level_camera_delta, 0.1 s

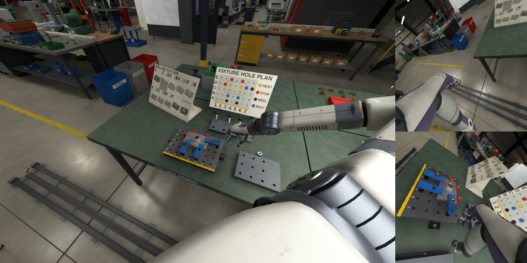R 187 529 427, -1 100 0, -67 -1 74, 40, tips 15 19 124, 24 74 126, 6 74 125, -10 40 66, -22 39 60. L -579 280 24, 0 100 0, 47 0 -88, 96, tips 15 12 123, 21 -106 124, 4 -106 125, -13 -107 122, -28 -104 102. Base. Head -28 47. Camera 1497, 0 73 69, 100 0 0

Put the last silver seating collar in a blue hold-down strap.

R541499499499493500499t500500500m500500500r500500500l501500499 L499500501500500500500 B500500500
